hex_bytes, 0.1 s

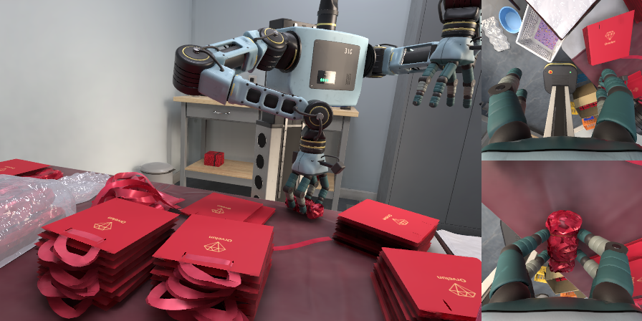R 179 288 745, 0 100 0, -78 0 -62, 36, tips 19 -24 130, 19 29 131, -19 27 131, -19 -25 131. L 458 19 731, 0 100 0, -87 0 -48, 112, tips 19 66 131, 19 -66 131, -19 -66 131, -19 66 131. Camera 1057, 2 25 97, 100 -6 0

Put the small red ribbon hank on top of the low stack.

8098117AE800800800CF1800800800800800800800800800800800800800800800800800800000800800800800800800800800800800800800
